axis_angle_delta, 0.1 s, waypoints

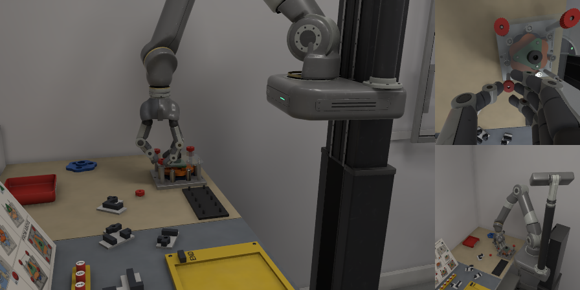R 467 -83 97, 0 0 -100, -100 3 0, 19, tips 0 -20 174, 30 14 176, 0 23 179, -30 14 176. Base. Camera 500 1081 467, -16 -95 -28, -99 16 2

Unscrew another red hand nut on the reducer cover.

position: -0.1 -0.1 0.0; rotation: 0.00 0.00 -1.00 6.8; gripper: 2.6; thumb: 0.0 -0.4 0.0; index: 0.0 0.4 0.0; middle: 0.0 0.4 0.0; ring: 0.0 0.4 0.0
base: 0.0 0.0 0.0
